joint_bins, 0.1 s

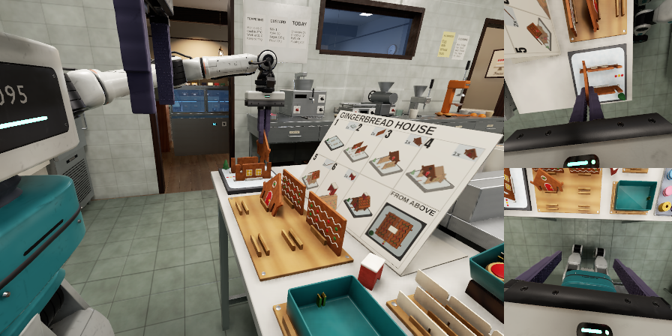R joints 122 5 -73 90 -56 107 -85, 303 36 1173, 0 0 -100, 0 -100 0, 128. L joints 109 50 -105 52 -80 97 -82, 553 479 1012, 0 0 -100, -99 -13 0, 6. Torso joints 338. Camera 382 -320 1193, 15 93 -33, 99 -16 2

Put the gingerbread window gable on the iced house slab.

128 128 128 128 128 128 128 255 128 129 128 129 128 127 129 11 128
